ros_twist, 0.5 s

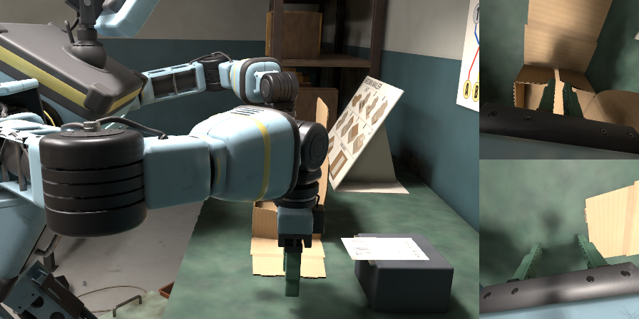R 508 -293 894, 0 0 -100, 6 100 0, 64. L 538 116 929, 9 -11 -99, 99 -6 10, 15. Base. Camera 422 -941 1253, 1 97 -26, 100 0 1

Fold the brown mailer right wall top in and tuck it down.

right_twist: {linear: {x: 0.004, y: 0.000, z: -0.001}, angular: {x: 0.00, y: 0.00, z: 0.00}}
right_gripper: {position: 0.064}
left_twist: {linear: {x: 0.001, y: 0.000, z: 0.000}, angular: {x: 0.00, y: 0.00, z: 0.00}}
left_gripper: {position: 0.017}
cmd_vel: {linear: {x: 0.000, y: 0.000}, angular: {z: 0.000}}
